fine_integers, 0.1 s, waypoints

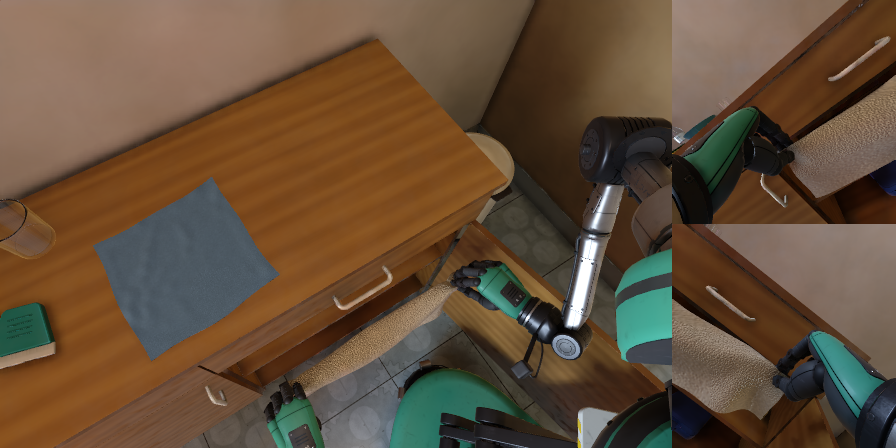R 196 -362 679, 53 -31 -79, 67 -41 62, 3, tips 17 33 124, 22 51 126, 8 51 127, -13 47 122, -27 49 109. L 466 -81 676, 36 -45 -82, -52 63 -57, 3, tips 15 -35 124, 21 -53 126, 4 -54 128, -13 -47 121, -28 -49 109. Camera 372 -41 1518, 11 -42 -90, -97 -24 -1
19614,-36164,67945,22087,12428,4457,284,1653,3326,12383,2157,5086,12584,774,5135,12743,-1264,4689,12193,-2721,4858,10904,46612,-8067,67552,-9456,26537,-8384,318,1534,-3488,12407,2121,-5259,12626,406,-5352,12768,-1252,-4664,12133,-2793,-4896,10908

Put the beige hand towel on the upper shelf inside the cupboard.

19548,-36165,63536,22014,12488,4608,0,1930,6516,11005,1859,3018,11597,481,3778,11976,-1258,4662,12182,-2714,4855,10905,46626,-8076,62923,-9457,26524,-8410,0,1937,-6770,10860,1883,-3079,11610,498,-3942,12009,-1248,-4647,12125,-2786,-4893,10908
